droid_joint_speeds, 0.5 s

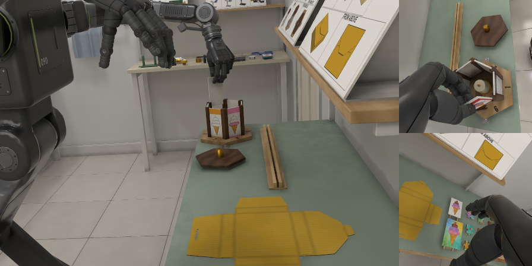R joints 82 77 -46 132 -103 102 -118, 359 -330 1163, 0 0 -100, 97 -26 0, 96, tips 15 -12 123, 21 106 124, 4 106 125, -13 107 122, -28 104 102. L joints 95 72 -102 86 111 -67 -52, 444 421 967, -12 19 -98, -49 84 22, 0, tips 15 -35 125, 21 -48 120, 5 -48 119, -9 -38 59, -21 -38 54. Torso joints 336. Camera 522 -1020 1259, -10 95 -31, 99 7 -9

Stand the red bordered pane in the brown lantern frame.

[0.00, 0.00, 0.00, 0.00, 0.00, 0.00, 0.00, 0.00, 0.000, 0.000, 0.000, 0.000, 0.000, 0.000, 0.000, 0.000, 0.000, 0.000, 0.000, 0.000, 0.000, 0.000, 0.000, -0.15, -0.03, -0.02, -0.04, 0.00, 0.15, -0.07, 1.00, 0.000, 0.000, 0.000, 0.000, 0.000, 0.000, 0.000, 0.000, 0.000, 0.000, 0.000, 0.000, 0.000, 0.000, 0.000, 0.000]
